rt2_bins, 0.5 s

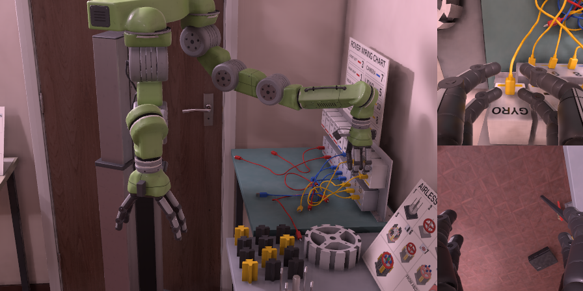R 297 -618 265, 0 0 -100, 100 7 0, 126, tips 18 -74 147, 18 74 147, -18 74 147, -18 -74 147. L 682 108 180, 3 1 -100, -43 90 0, 22, tips 19 19 147, 18 -19 147, -18 -18 147, -18 18 146. Base. Camera 847 -1629 918, -33 87 -37, 93 36 1

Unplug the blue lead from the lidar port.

0 128 128 128 128 128 128 0 128 128 128 128 128 128 128 128 128 128 128 128 118 143 135 128 128 128 207 128 129 128 128 127 128 128 127 128 128 129 128 128 128 128
